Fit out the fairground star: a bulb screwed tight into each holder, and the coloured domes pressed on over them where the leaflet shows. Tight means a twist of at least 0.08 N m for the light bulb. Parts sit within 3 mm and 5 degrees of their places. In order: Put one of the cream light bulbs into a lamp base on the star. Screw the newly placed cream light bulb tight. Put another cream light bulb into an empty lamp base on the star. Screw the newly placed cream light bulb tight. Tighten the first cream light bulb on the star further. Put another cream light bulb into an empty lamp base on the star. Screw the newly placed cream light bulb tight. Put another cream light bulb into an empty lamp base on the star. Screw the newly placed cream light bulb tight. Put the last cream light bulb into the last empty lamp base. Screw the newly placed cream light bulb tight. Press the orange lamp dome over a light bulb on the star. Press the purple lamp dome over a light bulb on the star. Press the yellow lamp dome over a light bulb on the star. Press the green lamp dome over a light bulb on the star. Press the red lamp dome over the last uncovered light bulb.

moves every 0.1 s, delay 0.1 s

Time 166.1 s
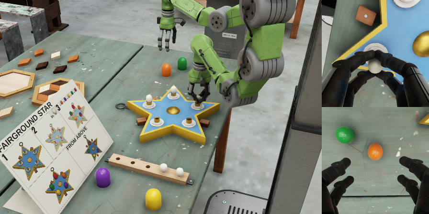C535 R504698665500600501466501406082t518451647i518549647m482549647r482451647e561646615 L537720576500600500404500527000t519504646i518494646m482495646r482506646e562666503

L501499498500554500500
L501500498500554500500
L500500498500553500500
L500499498500554500500
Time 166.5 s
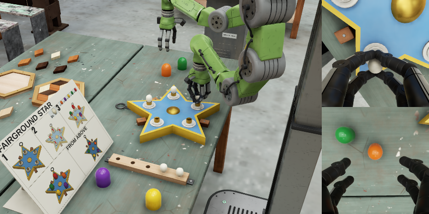C535 R504698665500600501466501406082t518451647i518549647m482549647r482451647e561646614 L536720576500600499454501589000t519504646i518494646m482495646r482506646e562664503

L500500498501554500500
L500500498501554500500
L500499498500553501500
L501500498500554501500
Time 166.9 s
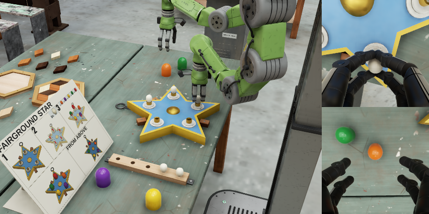C535 R504698665500600501466501406082t518451647i518549647m482549647r482451647e561646615 L536720576499600500533500594000t519504646i518494646m482496646r482506646e562663503

L501500498500554500500
L500500498500554500500
L500500499500553500500
L501500499500554500500
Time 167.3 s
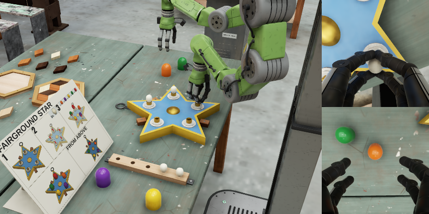C535 R504698665500600501466501406082t518451647i518549647m482549647r482451647e561646615 L536720576500600500587500549000t519504646i518494646m482496646r482506646e562661503

L501500498500552500500e500500500
L500499498500541500500
L500499499500527500500
L500500499500513500500
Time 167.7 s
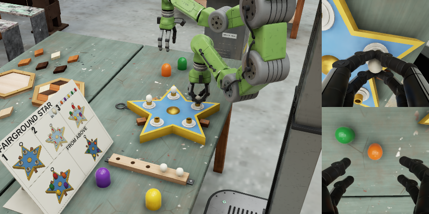C535 R504698665500600501466501406082t518451647i518549647m482549647r482451647e561646615 L536720576500600500599500490000t519504646i518494646m482496646r482506646e562661503

L501499498500504500500
Lt499489494i500518491m500516491r500483491
Lt499488494i500519491m500518491r500482491
Li500520490m500518490r500481490
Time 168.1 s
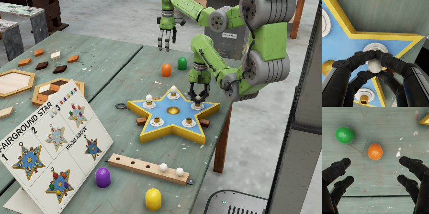C535 R504698665500600501466501406082t518451647i518549647m482549647r482451647e561646615 L536720576500600500599500486000t519504646i518494647m482495646r482506646e562661503

Lt500496496i500511494m500509494r500490494
Lt500511500i500493499m500491499r500508499
Lt500522500i500480500m500479500r500521500
Lt500521501i500478501m500478501r500521501
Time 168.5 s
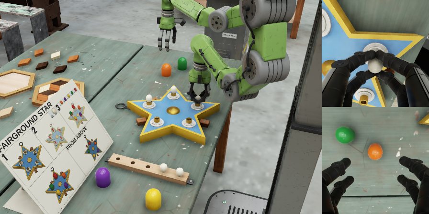C535 R504698665500600501466501406082t518451647i518549647m482549647r482451647e561646615 L536720576500600500599500486008t519513646i518489646m482489645r482511645e562661503

Li500481501
Li500492500
L500500500r500503500
L500500499500499500500
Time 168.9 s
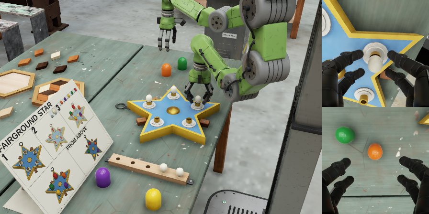C535 R504698665500600501466501406082t518451647i518549647m482549647r482451647e561646615 L536720576500600500599500486039t519527646i518472646m482472646r482527646e562661503

L500499499500494500500
L501499498501485500500
L501500498501471500500
L502500497500459500500
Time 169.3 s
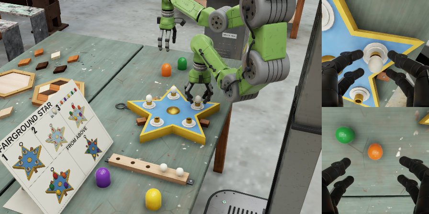C535 R504698665500600501466501406082t518451647i518549647m482549647r482451647e561646615 L536720576500600500599500511039t519527646i518472646m482472646r482528646e562661503

L502499498500453500500
L502499498500451500500
L502499498500451500500
L503499499500450500500
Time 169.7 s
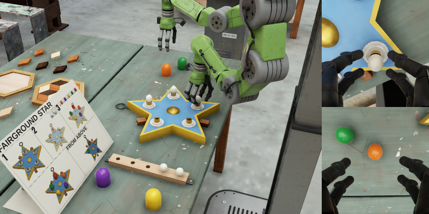C535 R504698665500600501466501406082t518451647i518549647m482549647r482451647e561646615 L537720575500600500567500575039t519527646i518472646m482472646r482528646e562663503

L503500500500451500500
L503500500500451500500
L503499502500450500500
L502499502500451500500
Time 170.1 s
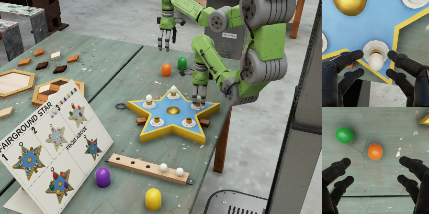C535 R504698665500600501466501406082t518451647i518549647m482549647r482451647e561646615 L538720576500600500497500600039t519527646i518472646m482472646r482528646e562664503

L501499503500451500500
L501499503500450500500
L500499503500451500500
L498499503500451500500
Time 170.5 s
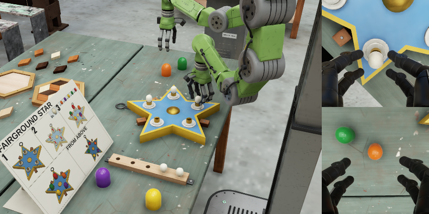C535 R504698665500600501466501406082t518451647i518549647m482549647r482451647e561646615 L538720578500600500430500571039t519527646i518472646m482472646r482528646e562665504

L497500503500451500500
L496500503500451500500
L496500501500451500500
L495499501500450500500
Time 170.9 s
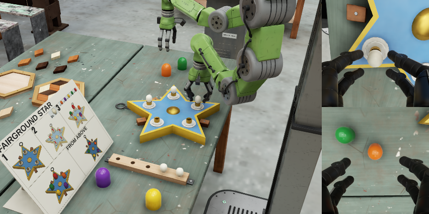C535 R504698665500600501466501406082t518451647i518549647m482549647r482451647e561646615 L537720579501600500400501504039t519527646i518472646m482472646r482528646e561666506

L494499500500450500500
L494499498500451500500
L494499496500452500500
L495499495500454500500
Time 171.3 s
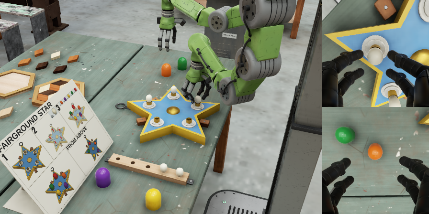C535 R504698665500600501466501406082t518451647i518549647m482549647r482451647e561646615 L533720579501600500424500435039t519527646i518472646m482472646r482528646e560667507

L497499496500466500500
L498500497500479500500
L499499498500490501500
hold
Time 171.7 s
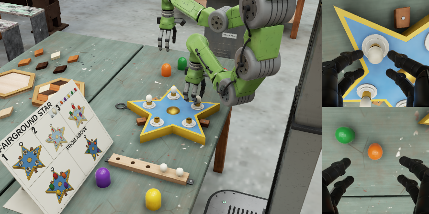C535 R504698665500600501466501406082t518451647i518549647m482549647r482451647e561646615 L532720579500600500453500412039t519527646i518472646m482472646r482528646e560667506

L501499499500500500500
hold
Lt500498500i500502500m500502500r500498500
Li500503500m500503500r500497500
Lt500494499i500510498m500509498r500491498
Lt500498500i500503500m500503500r500497500
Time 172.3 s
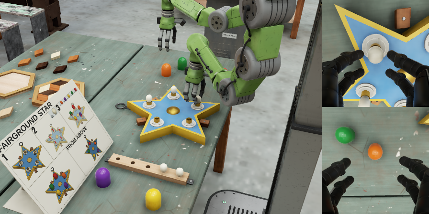C535 R504698665500600501466501406082t518451647i518549647m482549647r482451647e561646615 L532720579500600500453500412036t519526646i518474646m482474646r482526646e560667506

Lt500495499i500506499m500506499r500494499
Lt500501501i500498501m500498501r500502501
Lt500499501i500501501m500501501r500499501
Lt500497501i500503501m500503501r500497501
Lt500495500
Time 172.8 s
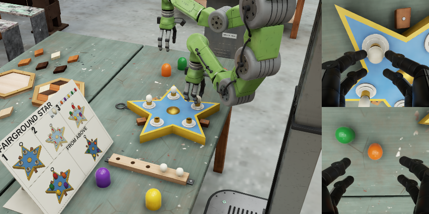C535 R504698665500600501466501406082t518451647i518549647m482549647r482451647e561646615 L532720579500600500453500412027t519522647i518479647m482478647r482521647e560667506

Lt500494500i500505500m500505500r500495500
Lt500499500i500501500m500505500r500495500
Lm500505500r500495500
Lm500505500r500495500
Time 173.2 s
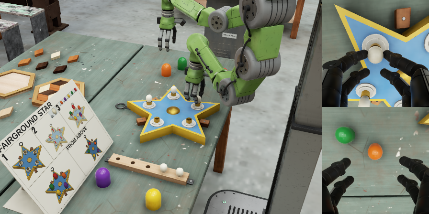C535 R504698665500600501466501406082t518451647i518549647m482549647r482451647e561646615 L532720579500600500453500412023t519520647i518480647m482484647r482516647e560667506

Lm500505500r500495500
Lm500505500r500495500
L501500499500502500500m500505500r500495500
L501500499500506500500m500505500r500495500
